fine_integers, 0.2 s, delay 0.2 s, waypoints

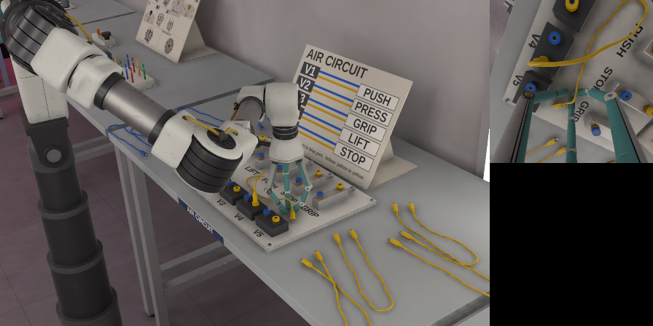R 511 -218 18, 0 0 -100, 99 15 0, 9, tips 0 -12 199, 8 5 199, -9 5 199. Base. Camera -86 -1457 902, 32 82 -48, 91 -40 -7
51116,-21788,1762,20504,23787,-22,864,0,-1198,19935,812,501,19878,-914,544,19886,0,0,0

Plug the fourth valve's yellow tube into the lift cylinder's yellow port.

51080,-21823,1843,20505,23785,-6,2371,0,-1796,19926,1612,901,19978,-1572,927,19941,6,1,0
